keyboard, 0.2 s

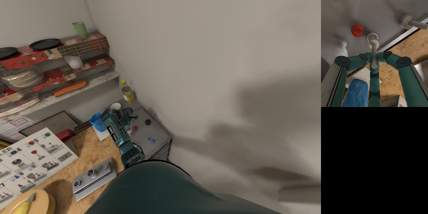R -250 712 397, 0 100 0, -46 0 -89, 6, tips 0 -12 152, 10 6 152, -8 5 152. Base. Head -10 50. Camera 1701, 0 77 64, 100 0 0

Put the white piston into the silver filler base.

> a7 r11 s13 q3 x6
